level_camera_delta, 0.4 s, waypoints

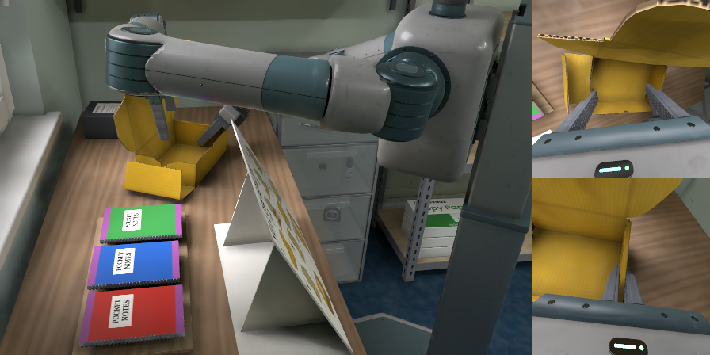R -165 686 1404, -61 77 20, 28 -2 96, 9. L -238 559 1251, 6 96 28, 1 -28 96, 105. Base. Camera 1492, 1 50 87, 100 -3 0

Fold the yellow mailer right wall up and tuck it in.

R479501502502508499491 L444497416529533499513 B500500500
